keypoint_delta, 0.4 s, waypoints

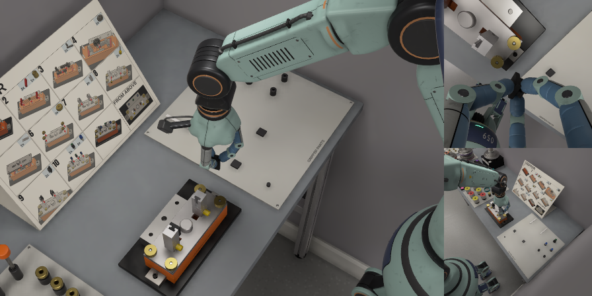R -10 982 684, 1 100 1, 37 -1 93, 11, tips 0 -14 145, 12 6 146, -12 6 146. Base. Camera 1153, 0 81 58, 100 0 0

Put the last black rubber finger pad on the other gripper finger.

R462513438501501510499501486t500504499i491497496m509496496
